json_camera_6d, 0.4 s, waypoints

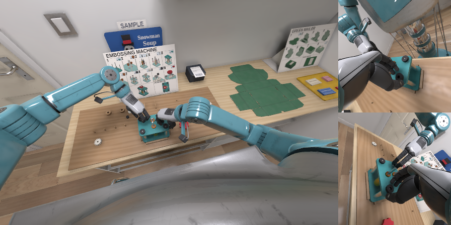R -16 57 534, -3 50 86, -86 -45 23, 31, tips 15 23 125, 24 69 125, 6 70 125. L -141 25 553, 3 55 83, -86 -40 31, 29, tips 16 -24 124, 24 -69 125, 6 -68 124. Base. Camera 624, 0 -53 -85
{"right": {"position": [-0.016, 0.057, 0.534], "rotation": [-0.506, 0.737, -0.447, -0.862, -0.450, 0.234], "gripper": 0.031, "thumb": [0.015, 0.023, 0.125], "index": [0.024, 0.069, 0.125], "middle": [0.006, 0.070, 0.125]}, "left": {"position": [-0.141, 0.025, 0.553], "rotation": [-0.506, 0.727, -0.464, -0.862, -0.405, 0.305], "gripper": 0.029, "thumb": [0.016, -0.024, 0.124], "index": [0.024, -0.069, 0.125], "middle": [0.006, -0.068, 0.124]}, "base": [0.000, 0.000, 0.000]}

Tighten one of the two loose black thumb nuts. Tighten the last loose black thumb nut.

{"right": {"position": [-0.015, 0.057, 0.532], "rotation": [0.300, 0.806, -0.510, -0.953, 0.227, -0.202], "gripper": 0.033, "thumb": [0.015, 0.022, 0.125], "index": [0.024, 0.070, 0.125], "middle": [0.006, 0.070, 0.125]}, "left": {"position": [-0.142, 0.026, 0.552], "rotation": [0.302, 0.808, -0.507, -0.952, 0.281, -0.119], "gripper": 0.031, "thumb": [0.015, -0.023, 0.124], "index": [0.024, -0.069, 0.125], "middle": [0.007, -0.070, 0.125]}, "base": [0.000, 0.000, 0.000]}
